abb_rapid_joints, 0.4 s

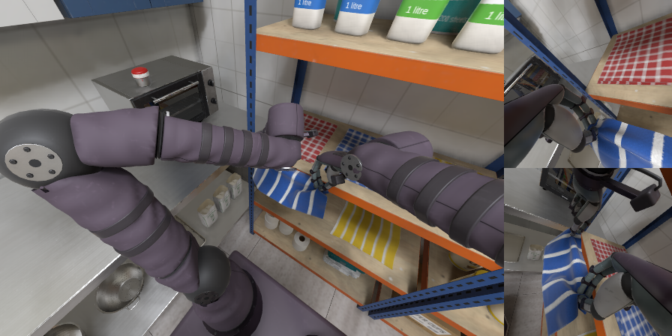R joints -35 7 12 120 -16 32 -1, 433 71 531, 0 0 -100, 57 82 0, 0, tips 15 35 139, 24 49 140, 6 49 140, -9 36 58, -23 36 52. L joints -38 -13 -13 137 -63 70 103, 435 257 531, 0 0 -100, -64 -77 0, 0, tips 16 -36 138, 23 -51 140, 6 -49 139, -9 -37 57, -23 -35 52. Torso joints 442. Camera 36 47 976, 55 39 -73, 58 -82 0
T_ROB_R: MoveAbsJ [-34.9,7.2,11.6,119.8,-15.8,31.7,-0.8], vmax, fine, tool0;
T_ROB_R: g_MoveTo 0.0;
T_ROB_R: Set_thumb [15.3,35.5,138.9];
T_ROB_R: Set_index [24.1,48.5,140.5];
T_ROB_R: Set_middle [6.1,49.4,140.1];
T_ROB_R: Set_ring [-9.0,36.3,57.6];
T_ROB_R: Set_little [-23.2,35.9,51.7];
T_ROB_L: MoveAbsJ [-38.4,-12.9,-12.8,137.1,-62.7,69.9,102.7], vmax, fine, tool0;
T_ROB_L: g_MoveTo 0.0;
T_ROB_L: Set_thumb [16.4,-35.8,138.4];
T_ROB_L: Set_index [23.2,-51.3,139.7];
T_ROB_L: Set_middle [5.9,-49.5,138.9];
T_ROB_L: Set_ring [-9.0,-36.6,57.1];
T_ROB_L: Set_little [-22.6,-35.3,52.0];
Set_torso [442.3];

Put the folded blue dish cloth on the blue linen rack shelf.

T_ROB_R: MoveAbsJ [-35.0,7.5,11.2,120.7,-16.1,30.5,-0.6], vmax, fine, tool0;
T_ROB_R: Set_thumb [15.9,47.3,135.0];
T_ROB_R: Set_index [22.5,42.8,138.1];
T_ROB_R: Set_middle [6.1,44.3,137.8];
T_ROB_R: Set_ring [-8.9,36.4,57.6];
T_ROB_R: Set_little [-23.2,36.0,51.7];
T_ROB_L: MoveAbsJ [-37.9,-12.6,-12.9,138.0,-63.4,68.9,103.6], vmax, fine, tool0;
T_ROB_L: Set_thumb [16.3,-44.8,135.4];
T_ROB_L: Set_index [22.3,-46.7,138.0];
T_ROB_L: Set_middle [5.7,-45.3,137.0];
T_ROB_L: Set_little [-22.5,-34.7,51.9];
Set_torso [399.0];
